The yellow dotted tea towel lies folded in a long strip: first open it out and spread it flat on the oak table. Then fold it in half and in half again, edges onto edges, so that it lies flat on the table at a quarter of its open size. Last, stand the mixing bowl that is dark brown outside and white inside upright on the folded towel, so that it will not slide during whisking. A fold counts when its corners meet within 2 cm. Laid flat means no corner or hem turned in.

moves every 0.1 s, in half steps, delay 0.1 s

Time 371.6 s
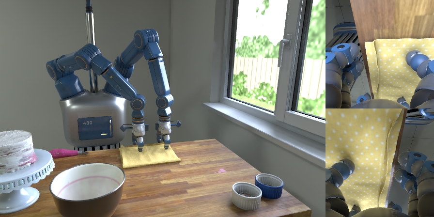C513 R469610524499600505475495597060t500452613i515535617m485535617e413503524 L501609532499600506525506403063t500549613i515463617m484463617e479482540

R498504508494500499500t500501502 L498502508496500499500t500499501
R498504508490500498500t500505502 L498502508496500499500t500495502
R498506508486500497500t500507502 L498504508492500498500t500493502
R498508510482500496500t500509501 L498506508488500497500t500491502
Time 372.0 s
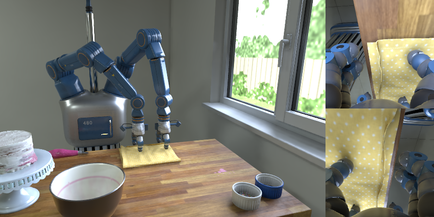C513 R469610525501600498475502597061t500452615i515536617m485536617e415500527 L501610533500600502525502403064t500550615i515463617m485463617e482481543

R498508510482500496500t500509501 L497510512481500495500t500491501
R499508506486500497500t500509500 L497510512477500495500t500490500
R499506504488500497500t500508500 L500508508481500495500t500491500
R497506503488500497500t500503500i500498500m500498500 L500506502486500497500t500492500
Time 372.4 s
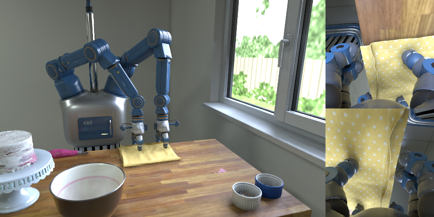C513 R469611526504599486475515596054t500459616i515536617m485536617e421496535 L501611535504599487525487404056t500542616i515463617m484463617e495481554

R498508501488500497500t500506499i500494499m500494499 L500506500490500498500t500497500i500503500m500503500
R498506501490500498500t500509498i500491498m500491498 L500506502492500498500t500495499i500506499m500507499
Rt500507498i500493498m500493498 L500504502494500499500i500507499
Rt500504499i500496499m500495499 Lt500497499i500505499
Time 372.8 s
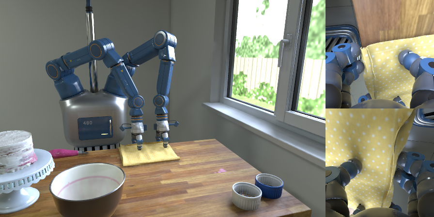C513 R469612527506597478475523594044t500465615i515532617m484531617e425493543 L501612535506598479525478406049t500537616i515466617m485466617e503483562

Rt500501500i500497500m500498500
Rt500500501 Lt500499500i500502500m500501500
Rt500499500i500498500m500499500 Lt500500501i500501500
R500504498t500499500 L500502502
R500502502 L499502504
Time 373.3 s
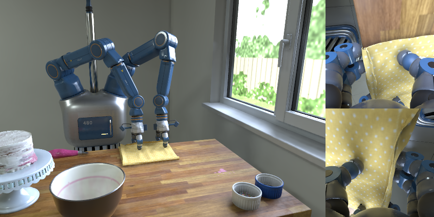C513 R469612527506597478476523594042t500466615i515531617m485530617e425493543 L501612535506597479525478406046t500536616i516467617m485468617e504483563

R497502505t500499501 L498502508m500500501
R496502509500500500500i500499500 L495500511
R495502513 L495500513
R497502514 L497502514
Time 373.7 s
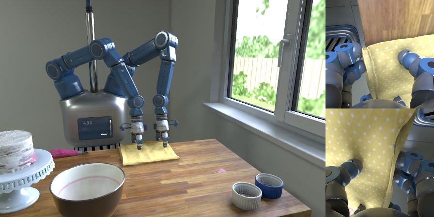C513 R468612528506597477476523594043t500464616i515530617m485530617e426493545 L500612536506597479525478406047t500537616i516468617m485468617e504483564

R498502510t500501500m500500501
R499500506 L499500504
R499496504 L499496504
R499492506 L499492506
